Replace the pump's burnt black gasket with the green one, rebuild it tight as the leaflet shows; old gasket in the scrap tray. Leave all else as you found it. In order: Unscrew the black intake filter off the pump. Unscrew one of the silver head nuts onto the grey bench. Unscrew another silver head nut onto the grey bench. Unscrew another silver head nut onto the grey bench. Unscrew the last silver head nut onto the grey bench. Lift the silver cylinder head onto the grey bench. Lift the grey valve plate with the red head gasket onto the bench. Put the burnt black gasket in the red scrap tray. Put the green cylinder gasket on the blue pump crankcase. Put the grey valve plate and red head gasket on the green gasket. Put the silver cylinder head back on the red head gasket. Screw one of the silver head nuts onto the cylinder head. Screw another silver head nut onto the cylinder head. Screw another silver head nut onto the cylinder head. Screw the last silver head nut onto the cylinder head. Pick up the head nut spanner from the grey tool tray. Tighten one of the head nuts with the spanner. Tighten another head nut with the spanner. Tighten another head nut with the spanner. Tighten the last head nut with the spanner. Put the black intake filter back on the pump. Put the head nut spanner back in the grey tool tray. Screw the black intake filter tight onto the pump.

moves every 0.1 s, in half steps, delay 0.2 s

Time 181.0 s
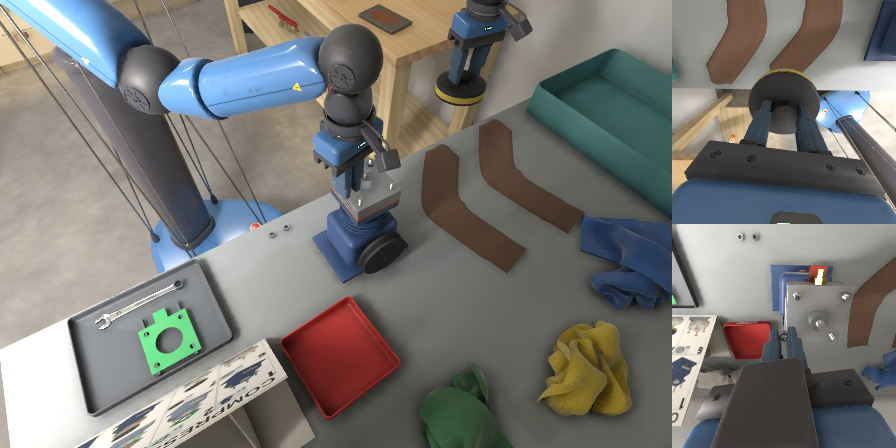C555 R501625354504600499584498555012e428593379 L567624429500600500407500463036e495577460

R441534512506596494500
R446546512508594502500
R451556513510594508500
R454562511509596511500
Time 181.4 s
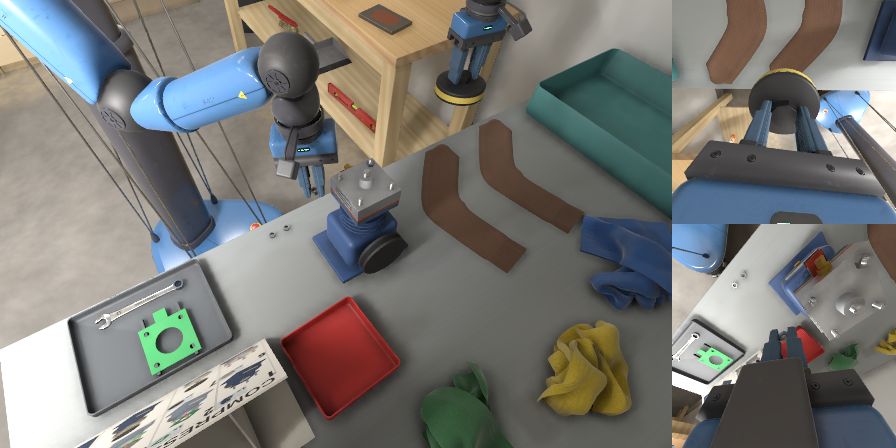C555 R488632356508600497598492485012e414604383 L567624428500600500407500463036e495577460

R456562510507596510500
R456562510504596507500
R456562510501594502500
R458562509500594500500
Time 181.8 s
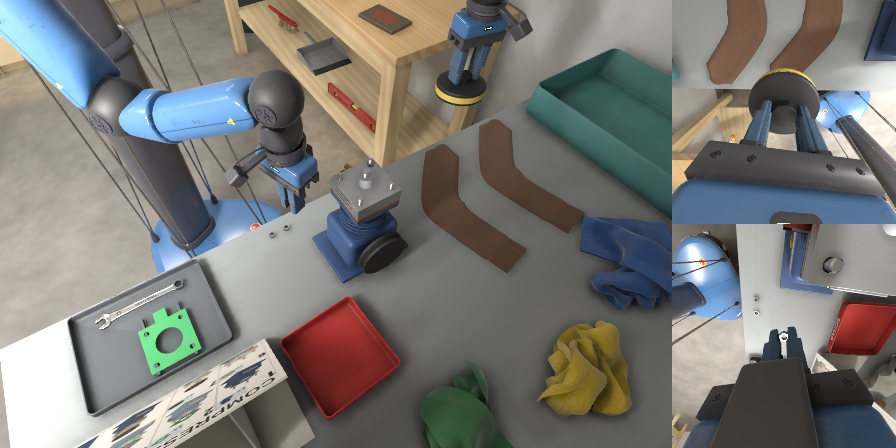C555 R478646359500600500562500422012e405608385 L567624428500600500407500463036e495577460

R459562510500596500500
R459562510500596500500
R458562509499594498500
R458562509499594498500
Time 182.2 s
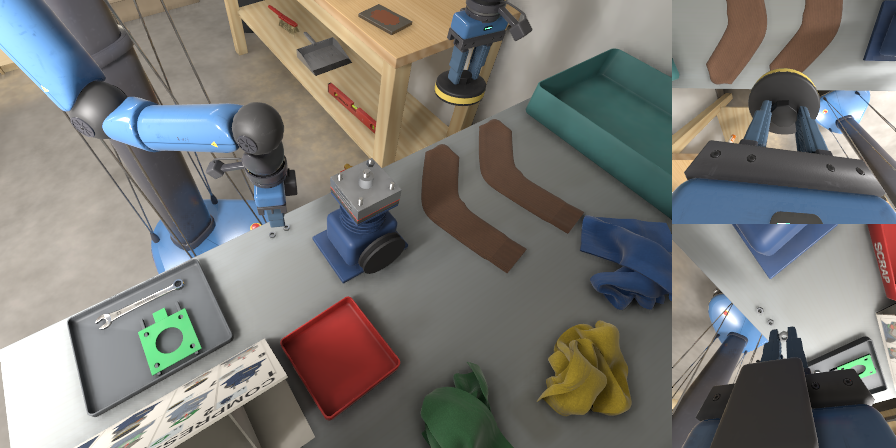C555 R469660361500600500494500400012e395612389 L567624428500600500407500463036e495577460

R459562510500596500500
R459562510500594500500
R463558510500586500500
R477546505500554500500
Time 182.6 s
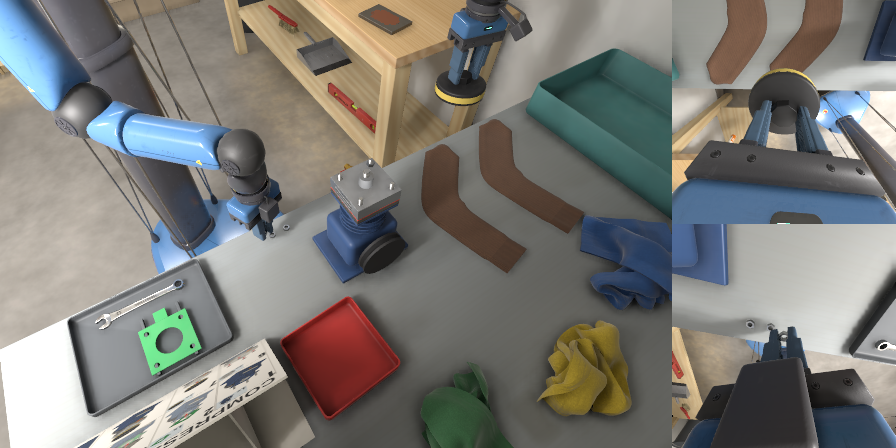C555 R460674363500600500429500430012e385614392 L567624428500600500407500463036e495577460

R491534501
R500516500
R500504500
hold
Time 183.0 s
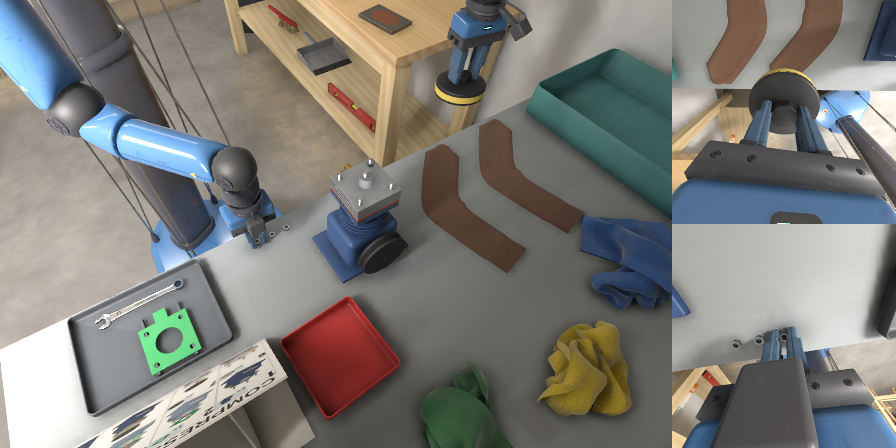C555 R457682364500600500414500449012e383615393 L567624428500600500407500463036e495577460

hold
R500500500500500500514
hold
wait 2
R500498500
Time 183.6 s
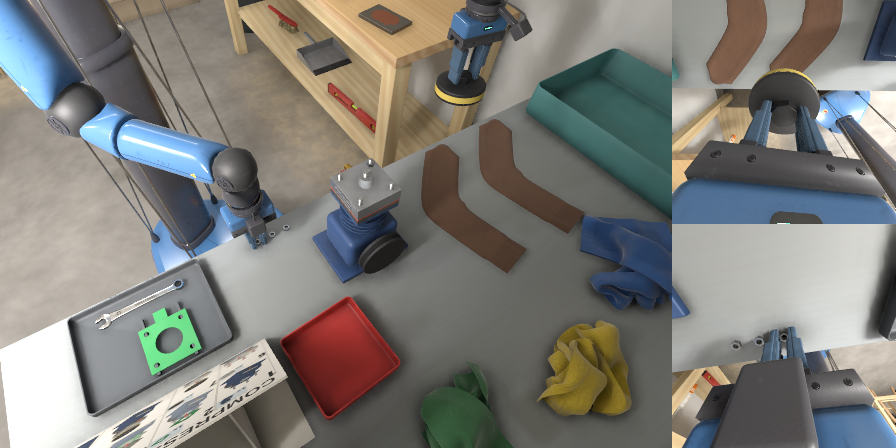C555 R457682364500600500414500449019e383615393 L567624429500600500407500463036e495577460

hold
hold
hold
R508462502500510500500
R522426505500520500500
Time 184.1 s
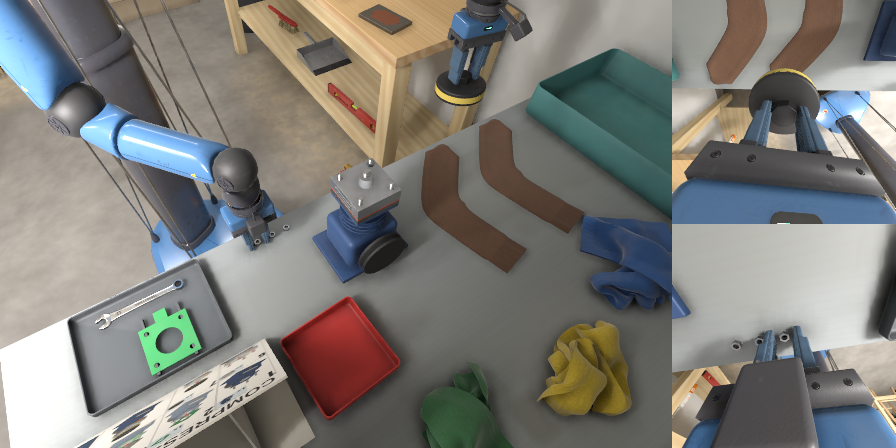C555 R457682364500600500414500449026e383615393 L567624428500600500407500463036e495577460

R532408505500526500500
R536404507500530500500
R539402508500534500500
R538404506502534499500
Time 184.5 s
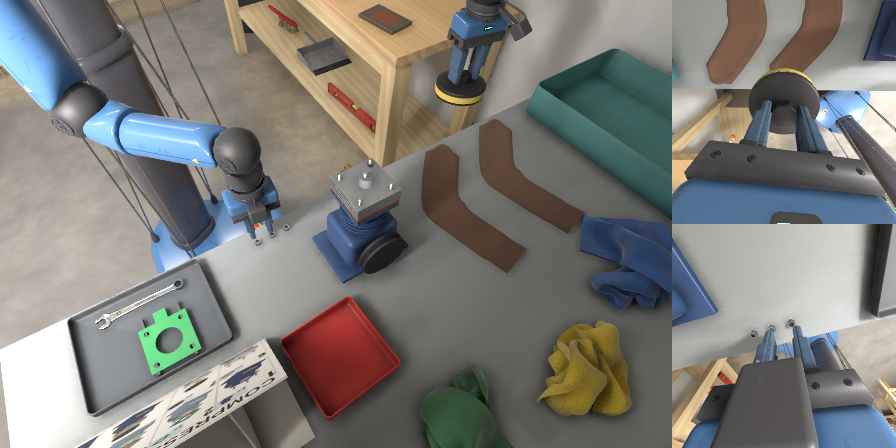C555 R462666365500600500407500463026e388614392 L567624428500600500407500463036e495577460

R539404505500532493500
R542404506497532485500
R548412507497534481500
R556422509498532479500
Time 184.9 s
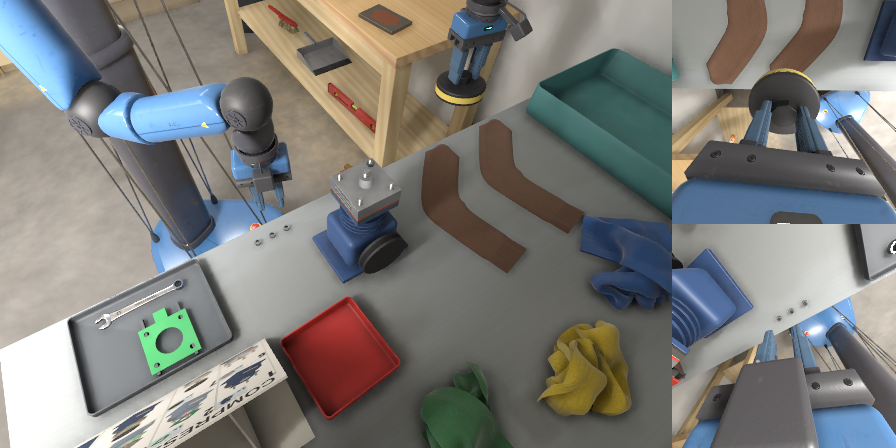C555 R471644366504600499401504488026e397611390 L567624428500600500407500463036e495577460

R567438511502532484500
R578456513504532492500
R588472517507532503500
R593484518508532512500
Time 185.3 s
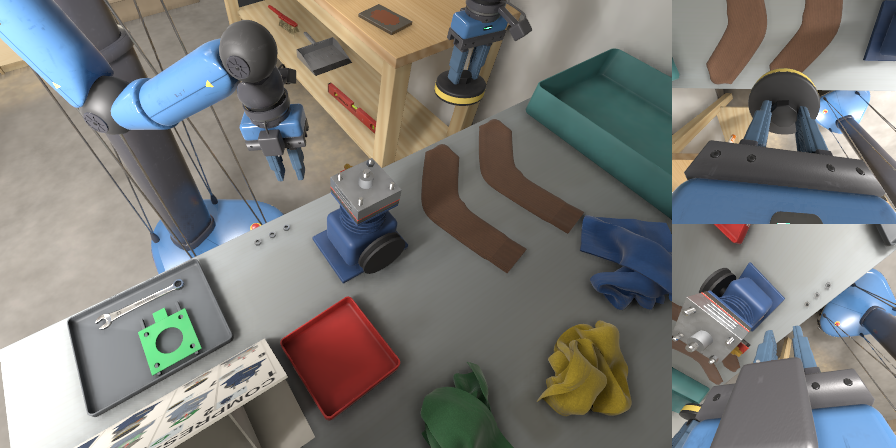C555 R484629368516599496402517513026e409607388 L567624429500600500407500463036e495577460

R591490519508532519500
R587492520507530522500
R573500517504524514500
R557510510502518503500
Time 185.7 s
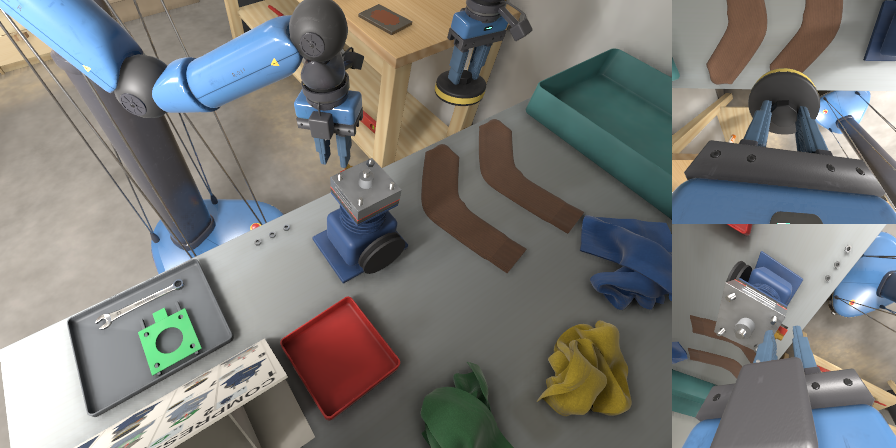C555 R505625372504600499408505538026e431592387 L567624428500600500407500463036e495577460

R532510505502512499500
R508504502
hold
hold
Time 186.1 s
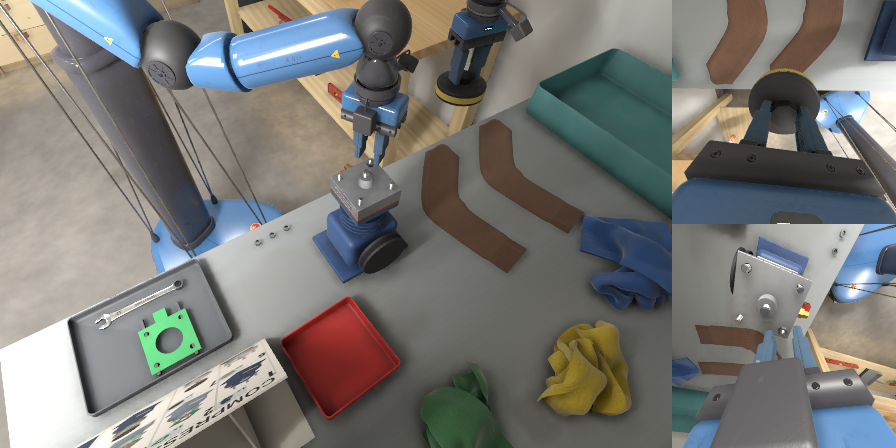C555 R516627374500600500413500549026e438585387 L568624429500600500407500463036e495577460

R500510500
R502520499
R502520499
R500514500
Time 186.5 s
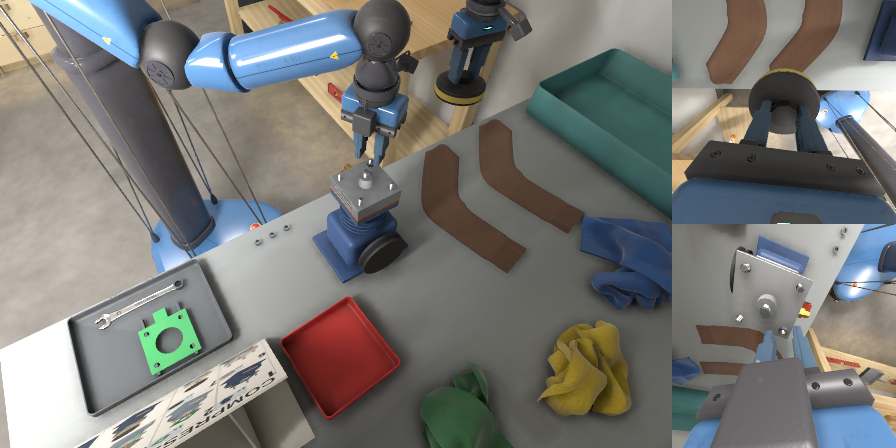C555 R515628374500600500413500549026e438585387 L567624428500600500407500463036e495577460

R498508501
hold
hold
R500498500500500500474
